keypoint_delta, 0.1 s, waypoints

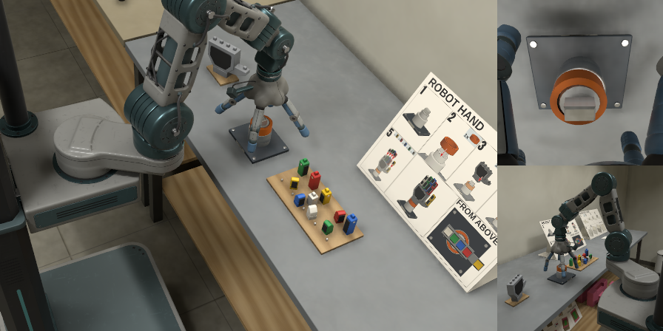R 133 1127 1192, 0 100 0, 29 0 96, 157, tips 0 -88 159, 113 0 147, 0 88 159, -114 0 147. Base. Camera 2044, 6 73 68, 100 -9 0

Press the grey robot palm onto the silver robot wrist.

R501496500497499496500500504t500500498i509500492m500499498r491500492 B500500500
